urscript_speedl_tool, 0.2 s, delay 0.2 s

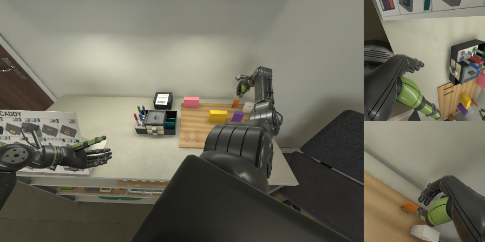R 376 502 693, 0 100 -1, 2 1 100, 10, tips 16 35 123, 23 60 124, 6 61 124, -10 40 66, -22 40 59. L -301 438 274, 83 20 52, 28 -96 -8, 96, tips 15 12 123, 21 -106 124, 4 -106 125, -13 -107 122, -28 -104 102. Base. Head -58 47. Camera 621, 0 73 68, 100 0 0

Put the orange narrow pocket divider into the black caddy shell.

speedl(in_tool([0.000, 0.000, 0.000, 0.00, 0.00, 0.00]), a=5) # right
rq_move(210) # right
set_thumb([0.000, 0.000, 0.000]) # right
set_index([0.000, 0.000, 0.000]) # right
set_middle([0.000, 0.000, 0.000]) # right
set_ring([0.000, 0.000, 0.000]) # right
set_little([0.000, 0.000, 0.000]) # right
speedl(in_tool([-0.001, 0.001, -0.001, 0.00, 0.00, 0.00]), a=5) # left
rq_move(0) # left
set_thumb([0.000, 0.000, 0.000]) # left
set_index([0.000, 0.000, 0.000]) # left
set_middle([0.000, 0.000, 0.000]) # left
set_ring([0.000, 0.000, 0.000]) # left
set_little([0.000, 0.000, 0.000]) # left
set_base([0.000, 0.000, 0.00])
set_head([0.00, 0.00])
